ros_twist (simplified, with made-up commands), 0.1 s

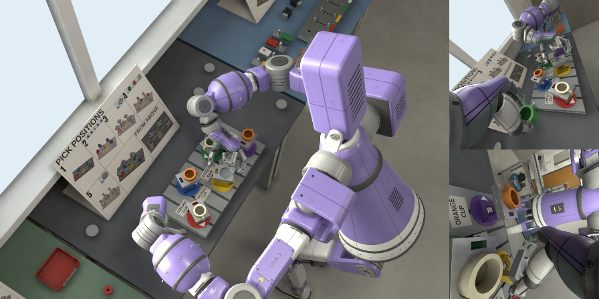R 377 100 100, -21 58 -79, -94 -35 -1, 84, tips 15 -3 124, 24 96 125, 7 96 125, -10 40 66. L 428 380 181, 0 1 -100, -58 81 0, 31, tips 15 -22 124, 23 -68 125, 6 -68 125, -11 -43 55. Base. Camera 32 742 1623, 22 -40 -89, -85 -52 2

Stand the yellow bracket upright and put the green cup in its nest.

right_twist: {linear: {x: 0.005, y: -0.024, z: 0.099}, angular: {x: 0.00, y: 0.00, z: 0.00}}
right_gripper: {position: 0.084}
right_thumb: {thumb_x: 0.000, thumb_y: 0.000, thumb_z: 0.000}
right_index: {index_x: 0.000, index_y: 0.000, index_z: 0.000}
right_middle: {middle_x: 0.000, middle_y: 0.000, middle_z: 0.000}
right_ring: {ring_x: 0.000, ring_y: 0.000, ring_z: 0.000}
left_twist: {linear: {x: 0.000, y: 0.000, z: 0.000}, angular: {x: 0.00, y: 0.00, z: 0.00}}
left_gripper: {position: 0.016}
left_thumb: {thumb_x: 0.000, thumb_y: 0.000, thumb_z: 0.000}
left_index: {index_x: 0.000, index_y: 0.000, index_z: 0.000}
left_middle: {middle_x: 0.000, middle_y: 0.000, middle_z: 0.000}
left_ring: {ring_x: 0.000, ring_y: 0.000, ring_z: 0.000}
cmd_vel: {linear: {x: 0.000, y: 0.000}, angular: {z: 0.00}}
